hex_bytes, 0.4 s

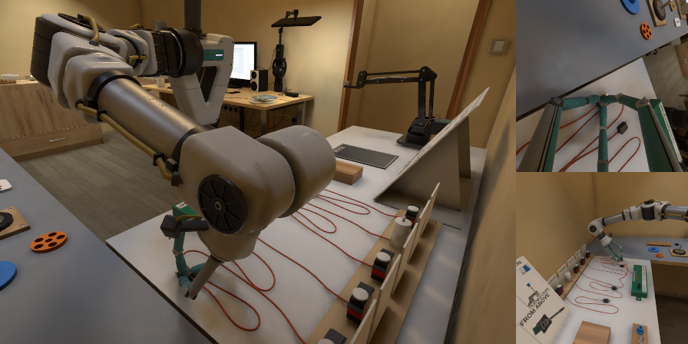R -114 342 357, -51 80 33, 13 -30 94, 9, tips 0 -11 199, 6 4 198, -12 10 199. Camera 358, 1 40 91, 100 -1 0

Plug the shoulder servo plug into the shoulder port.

8788497467F58107FEFFF80080080081A80F81280E7E27F2
